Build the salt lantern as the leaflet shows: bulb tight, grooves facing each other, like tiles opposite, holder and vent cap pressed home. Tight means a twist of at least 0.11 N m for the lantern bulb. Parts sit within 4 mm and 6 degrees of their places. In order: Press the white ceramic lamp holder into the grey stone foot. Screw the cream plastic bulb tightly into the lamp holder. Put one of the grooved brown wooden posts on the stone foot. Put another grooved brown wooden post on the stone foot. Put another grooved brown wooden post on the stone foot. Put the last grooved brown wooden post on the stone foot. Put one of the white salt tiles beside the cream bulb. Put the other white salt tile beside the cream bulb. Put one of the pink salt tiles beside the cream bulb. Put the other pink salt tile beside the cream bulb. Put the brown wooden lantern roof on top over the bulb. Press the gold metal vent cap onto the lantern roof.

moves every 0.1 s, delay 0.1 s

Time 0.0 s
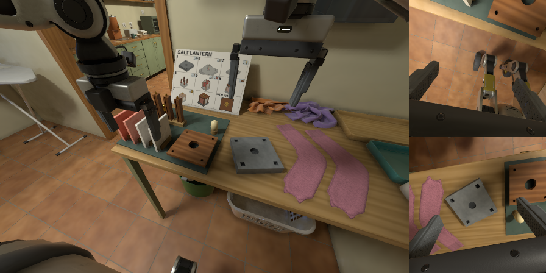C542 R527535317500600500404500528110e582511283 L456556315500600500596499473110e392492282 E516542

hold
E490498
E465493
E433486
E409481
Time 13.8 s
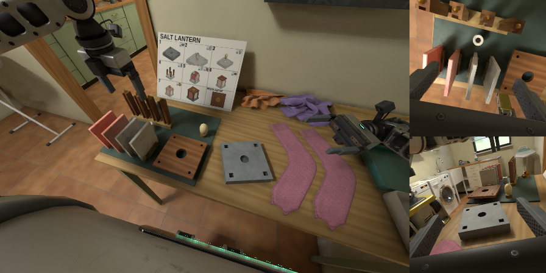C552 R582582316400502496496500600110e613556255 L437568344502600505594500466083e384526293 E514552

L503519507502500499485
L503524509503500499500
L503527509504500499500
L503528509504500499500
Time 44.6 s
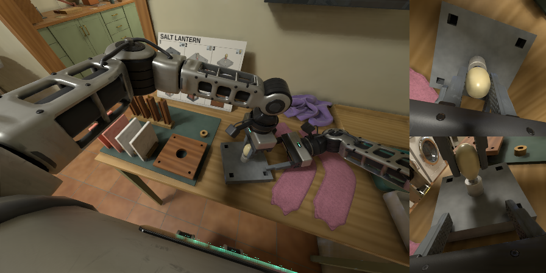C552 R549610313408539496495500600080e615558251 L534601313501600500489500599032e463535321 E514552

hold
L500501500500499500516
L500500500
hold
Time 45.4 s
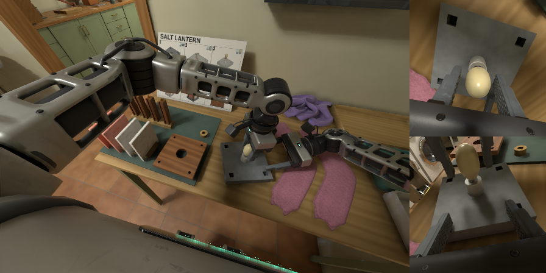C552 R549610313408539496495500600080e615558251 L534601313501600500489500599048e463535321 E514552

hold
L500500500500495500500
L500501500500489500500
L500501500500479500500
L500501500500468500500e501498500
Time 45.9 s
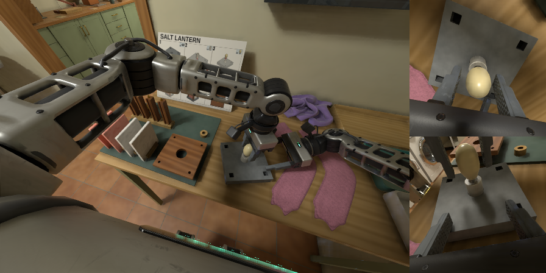C552 R549610313408539496495500600080e615558251 L534601312501600501477500597048e463535321 E514552

L500501500500460501500
L500500500500455500500
L501500501500453500500
L500500501500452500500
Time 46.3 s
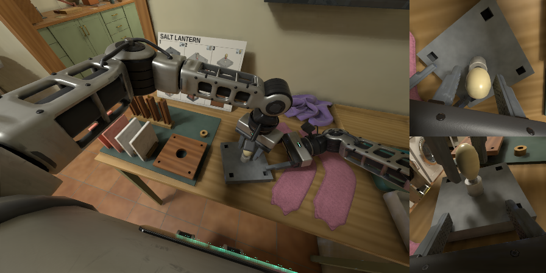C552 R549609313408539496495500600080e615558251 L534601313500600501419500558048e463536321 E514552

L500500500500452500500e500500500
L500500500500453500500
L501500500500453500500
L501501500500452500500
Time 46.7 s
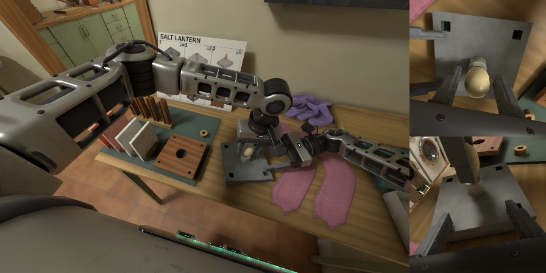C552 R549610313408539496495500600080e615558251 L534601312500600501400500498048e463536321 E514552

L500500500500452500500e501499500
L500500500500453500500
L500500500500453500500
L500500500499452500500
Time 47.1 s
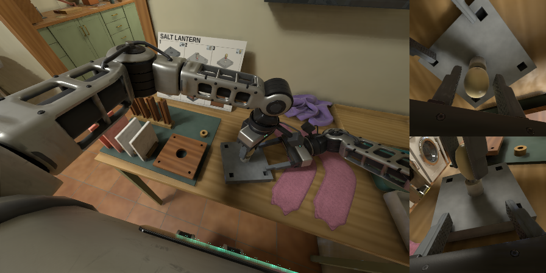C552 R549609313408539496495500600080e615558251 L534600312499600500433500425048e463537321 E514552

L500501500499452500500
L500501501500453500500e500500500
L500500501500453500500
L500500500500452500500
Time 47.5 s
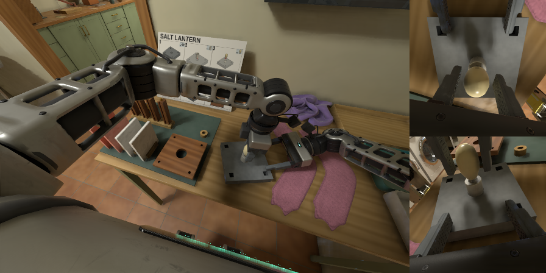C552 R549609313408539496495500600080e615558251 L534601312500600500491500400048e463538321 E514552

L500501500500452500500
L500501501500453500500e499501500
L500500501500453500500
L501500501500452500500
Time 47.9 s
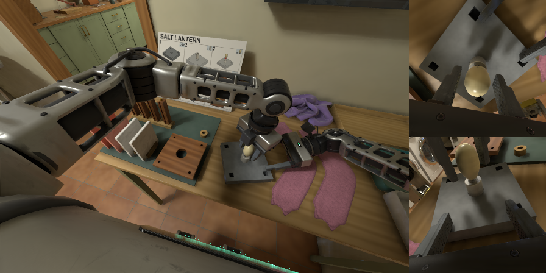C552 R549610313408539496495500600080e615558251 L534601312500600500567500426048e463539321 E514552

L501500500499452500500
L500500501500453500500
L500500501500453500500e500501500
L501501500500452500500
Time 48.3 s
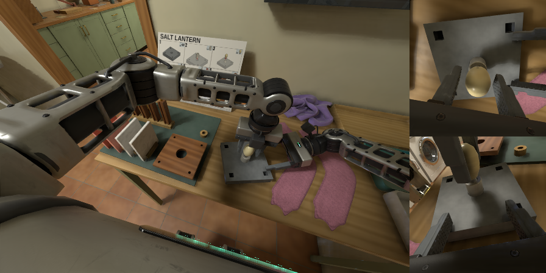C552 R549610313408539496495500600080e615558251 L534601312500600500598499480048e463541321 E514552

L501501501500452500500
L500500500500454500500
L500500500500458500500
L501500500500464500500e499500500
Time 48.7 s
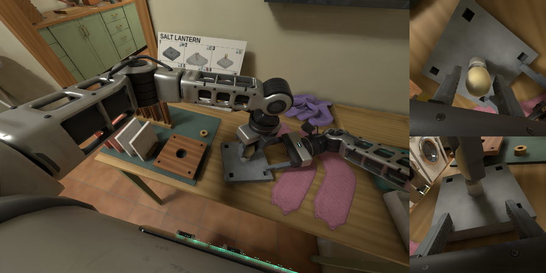C552 R549609313408539496495500600080e615558251 L534601312500600500587500549048e463543321 E514552

L500500500500474500500
L500500500500484500500
L500500500500493500500
L500501500500498500500
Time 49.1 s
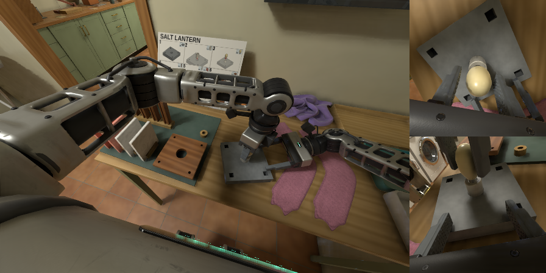C552 R549609313408539496495500600080e615558251 L535601312501600500565499576048e463543320 E514552

hold
hold
L500500501500500500497
hold
L500500500500500500497
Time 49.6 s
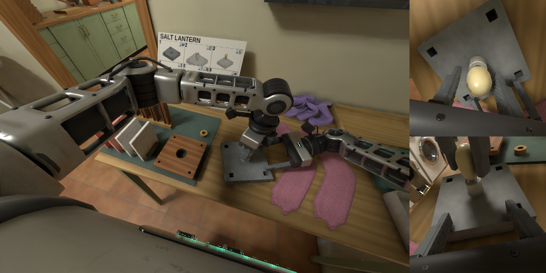C552 R549609313408539496495500600080e615558251 L535601312501600500564499577045e463543320 E514552

hold
L500500501500500500497
hold
L501500500500500500497
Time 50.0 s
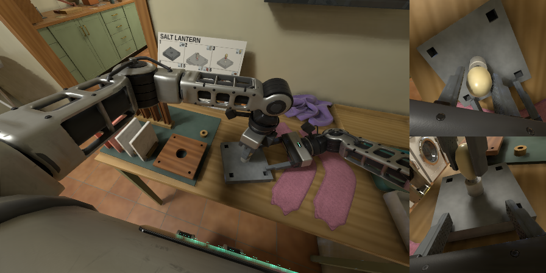C552 R549609313408539496495500600080e615558251 L534601312501600500564499577039e462543320 E514552

hold
L500501500500500500497
hold
L500500500500500500497
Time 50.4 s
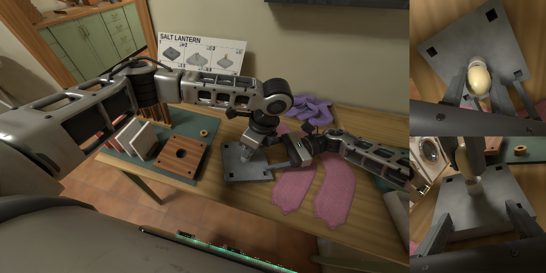C552 R549609313408539496495500600080e615558251 L535601312501600501564499577034e463543320 E514552

L500500500
hold
hold
L500500500499504500500
L500500500499508500500
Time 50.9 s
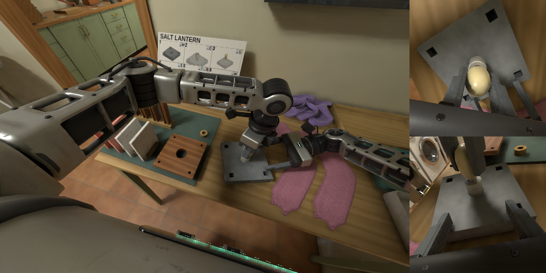C552 R549609313408539496495500600080e615558251 L534601312501600500565499576032e462543320 E514552

L500500500500513500500
L500501500500519500500
L500501500500525500500
L500501500500529500497
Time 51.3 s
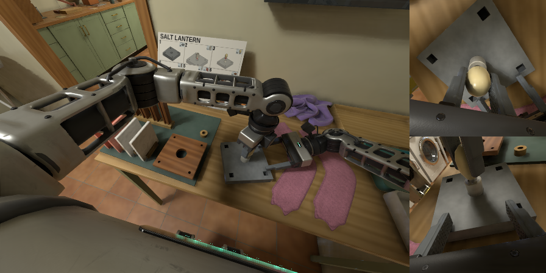C552 R549609313408539496495500600080e615558251 L534601312501600500578499562032e462543321 E514552

L500501501500530500500
L500501501500530501500e500494501
L500501501500531501500
L499501501500531500500
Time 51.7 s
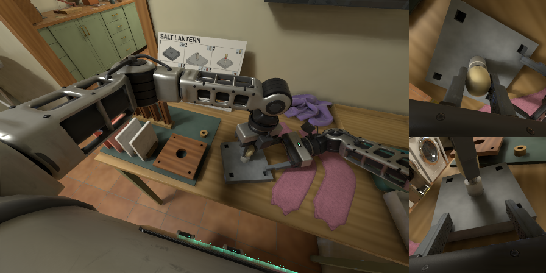C552 R549609313408539496495500600080e615558251 L534600312501600500599499516032e463541321 E514552

L500500501500530500500
L500500501500530501500
L500501501501530500500
L500501501501530500500
